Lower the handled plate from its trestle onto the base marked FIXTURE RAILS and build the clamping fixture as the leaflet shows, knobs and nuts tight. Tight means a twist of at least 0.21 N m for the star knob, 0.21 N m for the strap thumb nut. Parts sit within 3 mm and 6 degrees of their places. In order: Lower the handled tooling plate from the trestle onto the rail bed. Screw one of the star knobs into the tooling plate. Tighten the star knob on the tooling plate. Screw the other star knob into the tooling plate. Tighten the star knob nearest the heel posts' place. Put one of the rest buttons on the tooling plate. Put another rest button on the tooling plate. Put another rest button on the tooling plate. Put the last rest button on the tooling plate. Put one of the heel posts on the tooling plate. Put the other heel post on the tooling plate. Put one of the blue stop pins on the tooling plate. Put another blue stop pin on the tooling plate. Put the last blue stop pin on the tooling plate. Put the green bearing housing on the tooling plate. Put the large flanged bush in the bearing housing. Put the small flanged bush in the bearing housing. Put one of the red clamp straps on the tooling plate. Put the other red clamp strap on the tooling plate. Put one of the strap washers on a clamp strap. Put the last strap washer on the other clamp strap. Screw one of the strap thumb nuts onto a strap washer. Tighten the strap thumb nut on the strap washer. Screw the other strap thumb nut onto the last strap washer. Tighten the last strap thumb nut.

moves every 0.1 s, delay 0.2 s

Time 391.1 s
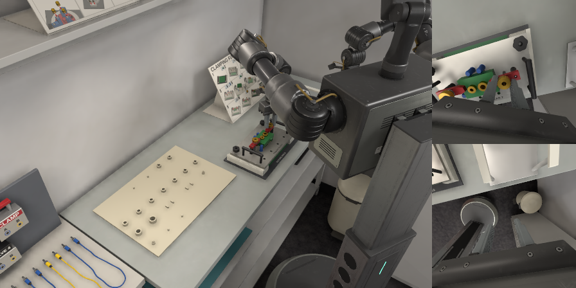C539 R642715587500600500557500582043e696620598 L562737572500600500594500534027e527629538

L500500500500560500500e500500500
L500500500500560500500e499502500
L500500500500561500500e496504499
L500500500500561500500
L500500500500561500500e501498500
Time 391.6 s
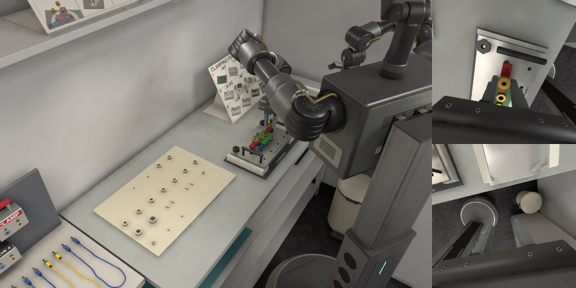C539 R642714587500600500557500582043e696620598 L561737572500600500577500437027e527629538

L500500500500561500500e500500500
L500500500500561500500e500500500
L501500500500561500500
L501500500500553500514
L501500500500517500506
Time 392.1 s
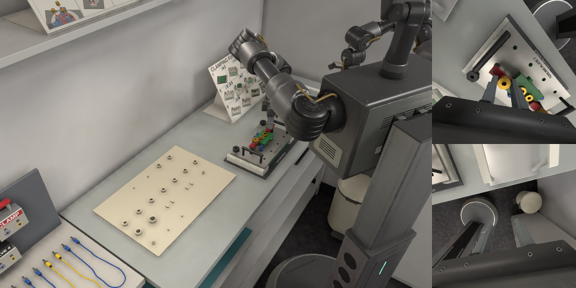C539 R642714587500600500557500582043e696620598 L561737572500600500484500401027e527628538

L500500500500477500500
L499500500500452500500
L499500500500446500500
L499500499500445500500
L500500499500446500500
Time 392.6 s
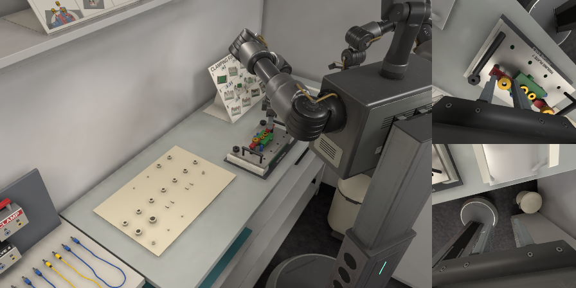C539 R642715587500600500557500582043e696620598 L562737572500600500493500400033e527629538

L500500500500446500500
L501500500500447500500
L500500500500447500500
L500499500500446500500
Re500499500 L500500500500446500500e496510498
